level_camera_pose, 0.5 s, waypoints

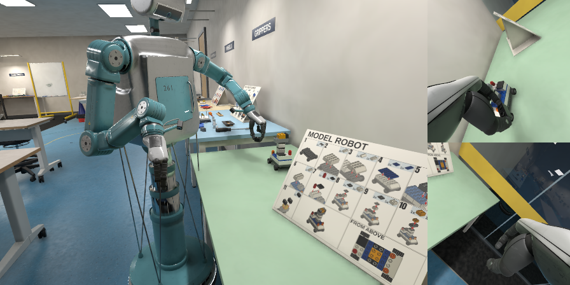R -157 291 639, 0 100 -1, 22 -1 -98, 15, tips 15 26 124, 15 68 125, 7 44 74. L 211 316 1199, 1 100 0, -75 0 66, 15, tips 16 -24 124, 16 -65 125, 6 -45 63. Base. Camera 458, -1 27 96, 100 4 0
R461573410500600499522499402015t500500500i500500500m500500500 L553579550501600500425500566015t500500500i500500500m500500500 B500500500

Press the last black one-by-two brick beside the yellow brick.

R461573410500600499522500402014 L562571542501600500455500589001t502479494i503519494
